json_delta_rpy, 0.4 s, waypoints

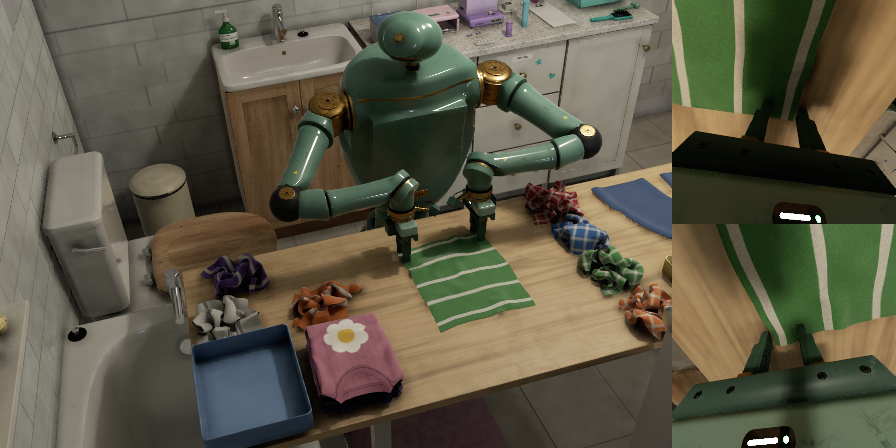R 383 -126 14, 6 0 -100, 100 1 6, 35. L 368 95 14, 5 0 -100, -100 0 -5, 36. Base. Camera 1736 -585 1243, -77 16 -62, 26 96 -7

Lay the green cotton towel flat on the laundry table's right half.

{"right": {"position": {"x": 10.2, "y": -0.6, "z": 0.0}, "rotation": {"roll": 0.0, "pitch": -0.3, "yaw": -0.1}, "grip": 0.27}, "left": {"position": {"x": 10.2, "y": -0.6, "z": -2.0}, "rotation": {"roll": -0.1, "pitch": -1.0, "yaw": 0.2}, "grip": 0.27}, "base": {"forward": 0.0, "left": 0.1, "turn_left": 0.0}}
